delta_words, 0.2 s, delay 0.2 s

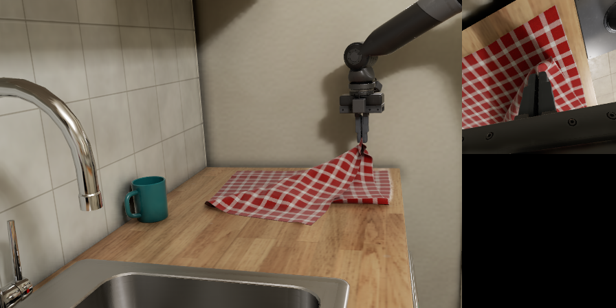R 344 255 1273, 0 100 2, 89 0 -45, 3. Camera 369, -2 21 98, 100 7 0

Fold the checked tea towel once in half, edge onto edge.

R right 12 down 30 away 16 tipnear 2 cw 1 tipleft 1 open 2
